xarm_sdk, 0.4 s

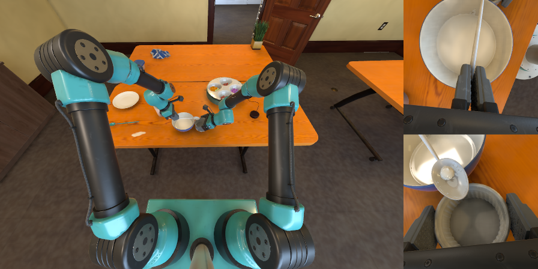R 624 5 40, 25 78 -58, 95 -31 0, 89. L 607 163 116, 5 -42 -91, -99 -14 1, 6. Camera 42 0 750, 57 0 -82, 0 -100 0
right.set_servo_cartesian([624.1, 5.3, 39.6, 180.0, -54.7, 72.0])
right.set_gripper_position(807)
left.set_servo_cartesian([607.3, 162.7, 116.0, 179.5, -24.9, -81.7])
left.set_gripper_position(53)

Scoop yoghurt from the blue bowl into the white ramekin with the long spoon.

right.set_servo_cartesian([624.0, 5.0, 40.0, 180.0, -54.7, 72.0])
right.set_gripper_position(719)
left.set_servo_cartesian([607.4, 147.1, 112.2, 179.5, -24.9, -81.7])
left.set_gripper_position(0)
